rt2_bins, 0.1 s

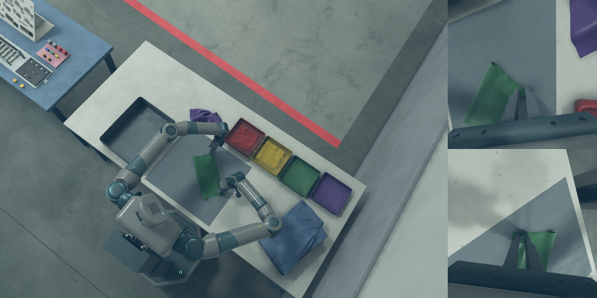R 473 -142 823, -27 24 -93, -70 62 36, 15. L 653 59 820, -35 5 -94, 94 9 -34, 16. Base. Camera 24 -356 2976, 30 16 -94, 58 -81 5

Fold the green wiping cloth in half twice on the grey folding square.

0 128 127 128 123 123 125 223 129 128 128 127 119 127 222 128 128 128
